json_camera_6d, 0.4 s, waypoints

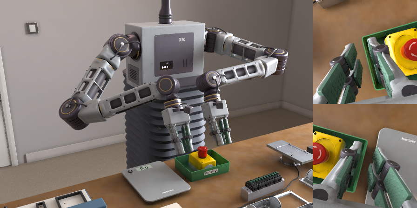R 97 156 1192, 23 96 -13, -90 17 -39, 22. L 246 136 1259, 20 96 -17, -90 12 -41, 22. Camera 640, -1 -95 -32
{"right": {"position": [0.097, 0.156, 1.192], "rotation": [0.359, -0.205, -0.911, -0.904, 0.166, -0.394], "gripper": 0.022}, "left": {"position": [0.246, 0.136, 1.259], "rotation": [0.379, -0.239, -0.894, -0.903, 0.116, -0.414], "gripper": 0.022}}

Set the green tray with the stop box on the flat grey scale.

{"right": {"position": [0.096, 0.225, 1.216], "rotation": [0.359, -0.206, -0.910, -0.904, 0.167, -0.394], "gripper": 0.022}, "left": {"position": [0.246, 0.200, 1.283], "rotation": [0.379, -0.240, -0.893, -0.903, 0.116, -0.415], "gripper": 0.022}}
